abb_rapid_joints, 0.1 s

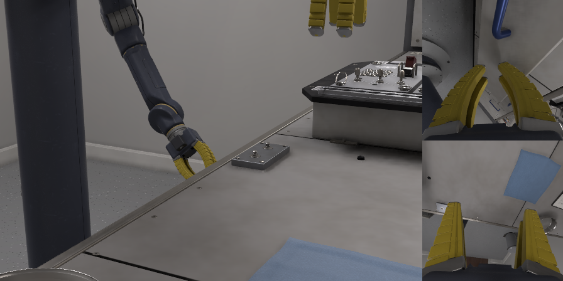R joints 80 64 -76 86 124 -117 72, 591 -529 1030, 0 0 -100, -20 -98 0, 110. L joints -9 48 -53 85 -144 -11 122, 315 294 540, 59 -53 -62, 75 6 66, 24. Camera 540 -1278 1103, -13 95 -27, 99 13 0
T_ROB_R: MoveAbsJ [79.7,64.1,-75.6,86.2,123.9,-116.5,71.8], vmax, fine, tool0;
T_ROB_R: g_MoveTo 110.1;
T_ROB_L: MoveAbsJ [-8.7,48.3,-53.1,84.6,-143.9,-11.2,121.9], vmax, fine, tool0;
T_ROB_L: g_MoveTo 23.9;

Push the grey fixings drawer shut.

T_ROB_L: MoveAbsJ [-7.2,48.3,-54.5,84.5,-140.3,-10.8,119.0], vmax, fine, tool0;
T_ROB_L: g_MoveTo 0.2;
